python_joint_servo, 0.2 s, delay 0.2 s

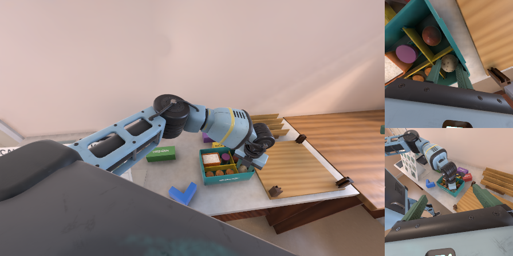R joints 47 72 -11 111 -54 76 -40, 391 -295 1245, 23 83 -50, 97 -26 1, 110. L joints 94 -6 -109 66 -86 71 55, 454 -77 921, 0 0 -100, -28 -96 0, 36. Torso joints 515. Base. Camera 92 30 1445, 68 26 -68, 36 -93 0
right.servo_j([0.818, 1.254, -0.200, 1.944, -0.934, 1.323, -0.696])
right.gripper.move(0.110)
left.servo_j([1.642, -0.097, -1.898, 1.155, -1.506, 1.246, 0.964])
left.gripper.move(0.036)
torso.move(0.515)
base.move(0.000, 0.000, 0.000)

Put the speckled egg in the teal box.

right.servo_j([0.818, 1.255, -0.199, 1.946, -0.933, 1.322, -0.695])
left.servo_j([1.678, -0.081, -1.879, 1.191, -1.490, 1.272, 0.977])
left.gripper.move(0.051)
